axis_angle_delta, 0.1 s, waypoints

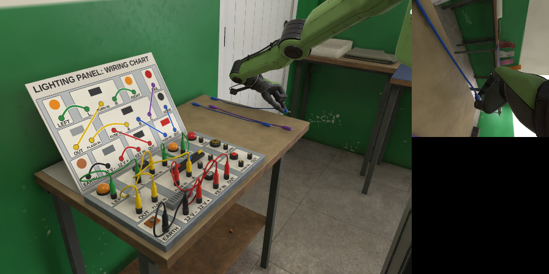R 174 -603 858, -56 48 -68, -65 -76 1, 1, tips 15 36 124, 16 59 126, 6 45 62, -10 43 55. Camera 473 528 1332, 0 -88 -47, -100 0 1

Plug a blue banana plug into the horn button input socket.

position: -0.1 -0.1 0.4; rotation: -0.32 -0.76 0.56 0.6; gripper: 0.0; thumb: 0.0 1.2 -0.5; index: 0.2 -1.5 -0.5; middle: 0.0 0.0 0.0; ring: 0.0 -0.1 0.0
